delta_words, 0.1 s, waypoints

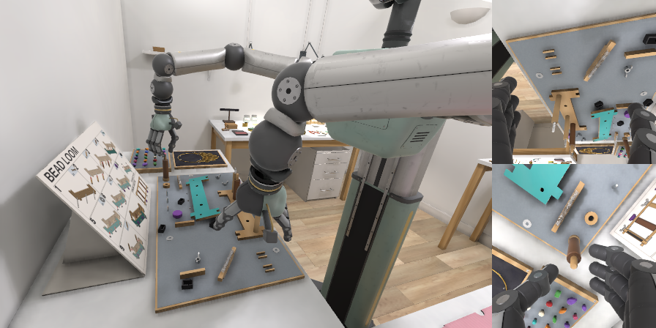R -291 316 872, 1 100 0, -53 0 -85, 36, tips 0 -28 145, 23 26 146, 0 26 146, -23 26 147. L 42 308 422, -4 91 41, -100 0 -8, 126, tips 0 76 145, 23 -74 147, 0 -74 147, -23 -74 147. Camera 456, 3 37 93, 100 -9 0

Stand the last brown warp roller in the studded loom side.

R down 5 away 1 tipaway 0 open 1t500500500i500500500m500500500r500500500 L left 1
